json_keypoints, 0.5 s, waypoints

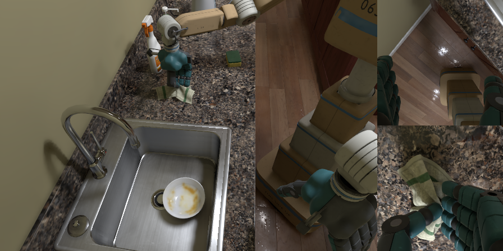R 566 -508 918, 0 0 -100, -80 -60 0, 0, tips 0 -9 176, 43 13 182, 14 13 182, -14 13 182, -43 13 182. L 653 241 1037, 0 0 -100, 0 -100 0, 156, tips 0 97 180, 43 -93 183, 14 -93 183, -14 -93 183, -43 -93 183. Camera 974 258 1650, -32 -56 -77, -81 58 -8
{"right": {"points": [565.6, -507.3, 1038.3, 573.6, -501.7, 918.3, 557.6, -513.7, 918.3], "thumb": [0.0, -9.4, 175.9], "index": [42.7, 13.3, 181.8], "middle": [14.2, 13.3, 181.8], "ring": [-14.2, 13.3, 181.8], "little": [-42.7, 13.2, 181.8]}, "left": {"points": [652.9, 241.0, 1156.8, 652.7, 153.0, 1036.6, 652.6, 329.4, 1037.0], "thumb": [0.0, 96.6, 180.2], "index": [42.7, -93.4, 183.4], "middle": [14.2, -93.4, 183.4], "ring": [-14.2, -93.4, 183.4], "little": [-42.7, -93.4, 183.4]}}

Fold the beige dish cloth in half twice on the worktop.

{"right": {"points": [584.8, -493.7, 1045.5, 592.8, -488.0, 925.5, 576.8, -500.1, 925.5], "thumb": [0.0, -0.3, 171.3], "index": [42.7, 8.7, 180.1], "middle": [14.2, 8.7, 180.1], "ring": [-14.2, 7.6, 179.8], "little": [-42.7, 8.7, 180.1]}, "left": {"points": [652.7, 241.4, 1156.7, 652.7, 153.3, 1036.7, 652.6, 329.7, 1036.8]}}
